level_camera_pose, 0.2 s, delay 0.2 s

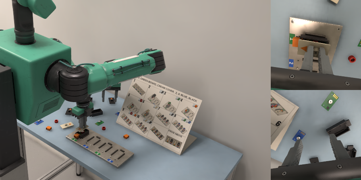R -66 1008 1642, -1 100 0, -99 -1 -13, 58. L -189 1052 1442, 0 100 0, 60 0 80, 11. Base. Camera 1126, 4 49 87, 100 -8 0
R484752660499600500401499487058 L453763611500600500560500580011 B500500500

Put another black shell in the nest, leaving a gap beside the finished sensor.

R463756682499600500400499495058 L453766610500600500560500580000
